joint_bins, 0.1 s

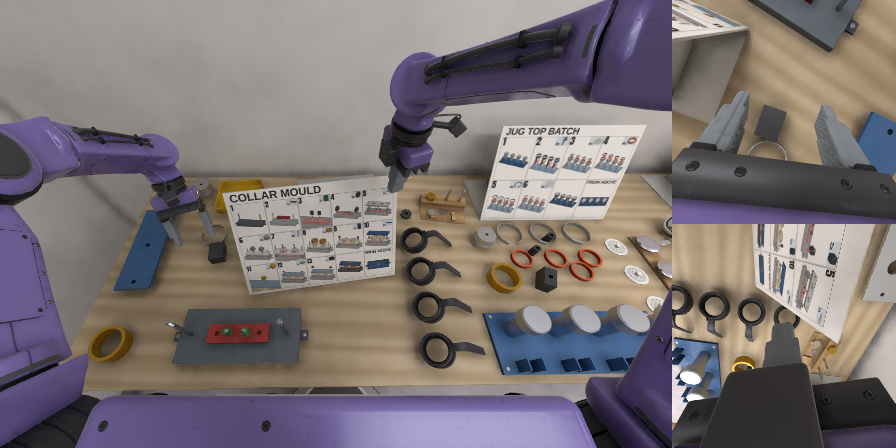R joints 151 2 21 96 5 -69 -68, 510 -127 1112, 0 0 -100, 93 37 0, 0. L joints 122 26 5 74 11 -89 40, 483 363 953, -44 -17 -88, -36 93 0, 70. Torso joints 815. Base. Head 0 55. Camera 122 0 1520, 57 0 -82, 0 -100 0

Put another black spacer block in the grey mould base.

128 128 128 128 128 128 128 1 123 132 128 122 140 124 140 189 128 128 128 128 128 128
